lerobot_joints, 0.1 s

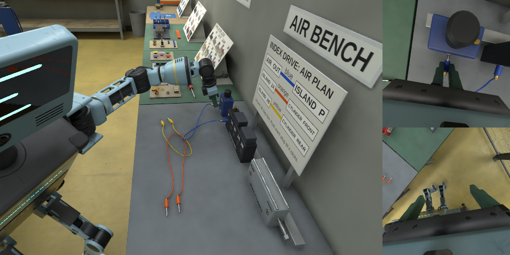R joints 19 146 51 85 143 -108 38, 425 -260 378, 0 0 -100, 0 -100 0, 110. L joints 126 91 -79 66 83 -82 4, 421 781 59, 26 17 -95, 51 -86 -1, 13. Torso joints 263. Base. Camera 653 -138 672, -28 72 -64, 92 39 4
{"right_j1.pos": 18.9, "right_j2.pos": 145.7, "right_j3.pos": 50.7, "right_j4.pos": 84.8, "right_j5.pos": 143.5, "right_j6.pos": -107.7, "right_j7.pos": 38.0, "right_grip.pos": 100, "left_j1.pos": 125.9, "left_j2.pos": 91.5, "left_j3.pos": -79.2, "left_j4.pos": 65.6, "left_j5.pos": 83.4, "left_j6.pos": -81.8, "left_j7.pos": 4.4, "left_grip.pos": 11, "t1.pos": 263.0, "forward.pos": 0.0, "left.pos": 0.0, "turn_left.pos": 0.0}

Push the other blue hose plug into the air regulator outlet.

{"right_j1.pos": 18.6, "right_j2.pos": 146.1, "right_j3.pos": 50.8, "right_j4.pos": 84.5, "right_j5.pos": 143.5, "right_j6.pos": -107.6, "right_j7.pos": 37.9, "right_grip.pos": 100, "left_j1.pos": 125.7, "left_j2.pos": 88.7, "left_j3.pos": -78.9, "left_j4.pos": 61.2, "left_j5.pos": 82.9, "left_j6.pos": -80.9, "left_j7.pos": 2.9, "left_grip.pos": 0, "t1.pos": 263.0, "forward.pos": -0.1, "left.pos": -0.1, "turn_left.pos": 0.0}
